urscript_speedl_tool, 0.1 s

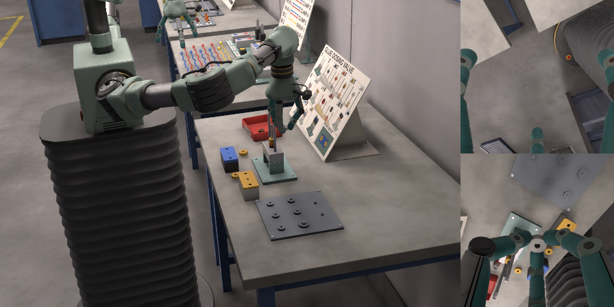R 103 642 1406, 0 100 0, -98 0 -17, 17, tips 0 -16 146, 14 8 146, -15 8 146. L -233 540 2025, 0 100 0, 25 0 -97, 142, tips 0 82 147, 71 -41 147, -71 -41 147. Base. Camera 864, -3 45 89, 100 7 0

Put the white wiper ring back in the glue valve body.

speedl(in_tool([-0.224, -0.002, -0.006, 0.00, 0.00, 0.00]), a=5) # right
rq_move(251) # right
set_thumb([0.000, 0.000, 0.000]) # right
set_index([0.000, 0.000, 0.000]) # right
set_middle([0.000, 0.000, 0.000]) # right
speedl(in_tool([0.001, -0.005, 0.001, 0.00, 0.00, 0.00]), a=5) # left
rq_move(0) # left
set_thumb([0.000, 0.000, 0.000]) # left
set_index([0.000, 0.000, 0.000]) # left
set_middle([0.000, 0.000, 0.000]) # left
set_base([0.000, 0.000, 0.00])
